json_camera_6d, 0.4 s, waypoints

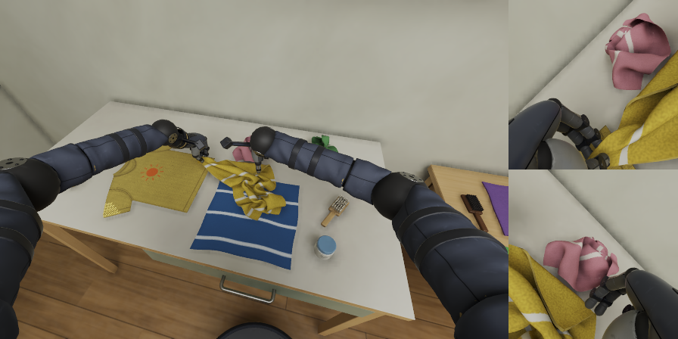R 16 -20 763, 1 66 75, 5 -75 66, 41, tips 15 19 124, 24 75 125, 6 75 125, -10 40 66, -22 39 60. L -197 -42 816, 0 66 75, -39 69 -61, 1, tips 21 -40 123, 23 -58 125, 5 -54 124, -10 -43 56, -22 -42 51. Base. Head 0 49. Camera 652, 0 -66 -75
{"right": {"position": [0.016, -0.020, 0.763], "rotation": [-0.999, -0.030, 0.034, 0.045, -0.748, 0.663], "gripper": 0.041, "thumb": [0.015, 0.019, 0.124], "index": [0.024, 0.075, 0.125], "middle": [0.006, 0.075, 0.125], "ring": [-0.010, 0.040, 0.066], "little": [-0.022, 0.039, 0.060]}, "left": {"position": [-0.197, -0.042, 0.816], "rotation": [0.920, 0.292, -0.261, -0.391, 0.691, -0.608], "gripper": 0.001, "thumb": [0.021, -0.040, 0.123], "index": [0.023, -0.058, 0.125], "middle": [0.005, -0.054, 0.124], "ring": [-0.010, -0.043, 0.056], "little": [-0.022, -0.042, 0.051]}, "base": [0.000, 0.000, 0.000], "head": [-0.001, 0.850]}

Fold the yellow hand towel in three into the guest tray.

{"right": {"position": [0.014, -0.020, 0.765], "rotation": [-0.999, -0.032, 0.033, 0.046, -0.749, 0.661], "gripper": 0.042, "thumb": [0.015, 0.019, 0.124], "index": [0.024, 0.076, 0.125], "middle": [0.006, 0.075, 0.125], "ring": [-0.010, 0.041, 0.064], "little": [-0.021, 0.039, 0.060]}, "left": {"position": [-0.197, -0.043, 0.816], "rotation": [0.918, 0.297, -0.264, -0.397, 0.689, -0.606], "gripper": 0.000, "thumb": [0.018, -0.060, 0.114], "index": [0.021, -0.045, 0.120], "middle": [0.005, -0.047, 0.120], "ring": [-0.010, -0.043, 0.057], "little": [-0.022, -0.042, 0.051]}, "base": [0.000, 0.000, 0.001], "head": [0.000, 0.850]}
